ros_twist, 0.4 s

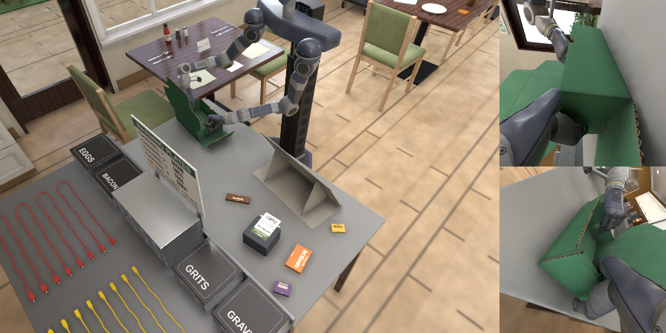R 555 -246 811, 44 1 -90, 5 100 3, 31, tips 15 24 124, 21 71 126, 4 70 125, -13 70 122, -27 73 110. L 561 -11 824, 76 -5 -65, -17 95 -26, 0, tips 10 -40 123, 17 -50 125, 7 -45 63, -10 -43 55, -22 -42 51. Base. Camera 1173 1198 2035, -40 -53 -75, -80 60 0

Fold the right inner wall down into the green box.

right_twist: {linear: {x: 0.043, y: 0.000, z: 0.007}, angular: {x: 0.04, y: -0.87, z: -0.03}}
right_gripper: {position: 0.021}
right_thumb: {thumb_x: 0.000, thumb_y: 0.010, thumb_z: -0.002}
right_index: {index_x: -0.001, index_y: -0.007, index_z: 0.000}
right_middle: {middle_x: 0.000, middle_y: -0.006, middle_z: 0.000}
right_ring: {ring_x: 0.000, ring_y: -0.003, ring_z: 0.000}
right_little: {little_x: 0.000, little_y: -0.003, little_z: -0.001}
left_twist: {linear: {x: 0.000, y: 0.000, z: 0.000}, angular: {x: 0.00, y: 0.00, z: 0.00}}
left_gripper: {position: 0.000}
left_thumb: {thumb_x: -0.001, thumb_y: 0.009, thumb_z: 0.007}
left_index: {index_x: -0.003, index_y: -0.009, index_z: 0.008}
left_middle: {middle_x: 0.000, middle_y: 0.000, middle_z: 0.000}
left_ring: {ring_x: 0.000, ring_y: 0.000, ring_z: 0.000}
left_little: {little_x: 0.000, little_y: 0.000, little_z: 0.000}
cmd_vel: {linear: {x: 0.000, y: 0.000}, angular: {z: 0.000}}
